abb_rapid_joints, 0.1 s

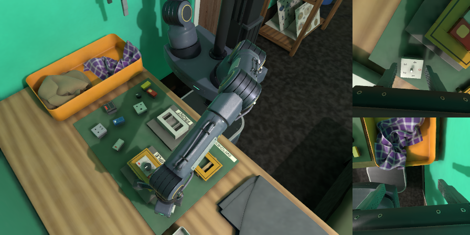R joints -8 -16 -12 108 -23 87 -3, 282 -339 270, 0 0 -100, 0 -100 0, 110. L joints 17 56 6 47 -26 74 -67, 628 375 46, 0 0 -100, -87 -50 1, 57. Torso joints 430. Base. Camera 745 537 866, -37 -40 -84, -74 67 0
T_ROB_R: MoveAbsJ [-8.2,-15.8,-12.3,107.7,-23.4,86.7,-2.6], vmax, fine, tool0;
T_ROB_R: g_MoveTo 110.0;
T_ROB_L: MoveAbsJ [16.6,56.3,6.2,47.2,-25.6,73.6,-66.6], vmax, fine, tool0;
T_ROB_L: g_MoveTo 57.4;
Set_torso [430.0];
Set_base [0.0,0.0,0.0];

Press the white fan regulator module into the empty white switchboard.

T_ROB_L: MoveAbsJ [16.7,56.4,6.0,48.1,-25.9,72.3,-66.7], vmax, fine, tool0;
Set_base [-0.1,-0.1,0.0];
